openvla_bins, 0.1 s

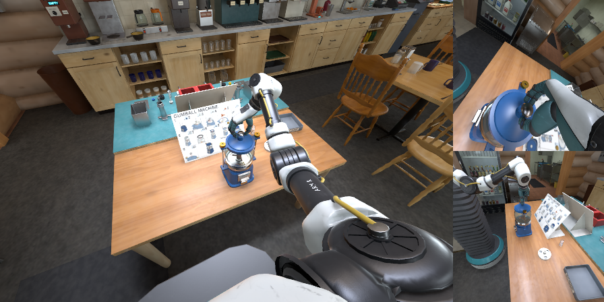R 63 -77 766, 1 67 74, -98 14 -11, 33, tips 15 22 124, 23 70 125, 6 69 125, -10 42 56, -22 42 51. Base. Head -25 48. Camera 838, 0 -67 -75

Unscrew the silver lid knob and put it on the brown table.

129 128 128 128 154 156 106 128 128 128 128 128 128 128 128 128 128 129 127 127 128 127 128 128 128 128 128
